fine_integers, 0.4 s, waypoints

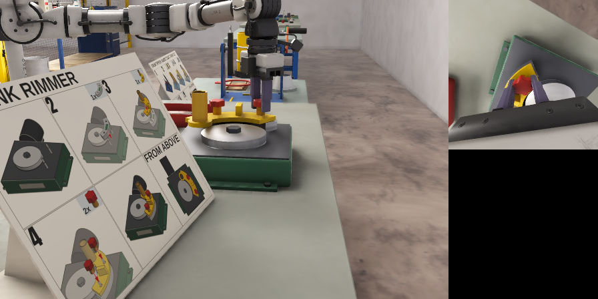R 870 -132 117, 0 0 -100, 59 -81 0, 32. Base. Camera 929 -1251 369, -12 94 -31, 99 13 -1
87031,-13221,11655,29830,9791,31,3181,0,0,0

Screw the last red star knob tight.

86917,-13143,11655,31075,-4978,47,4581,7,-1,2
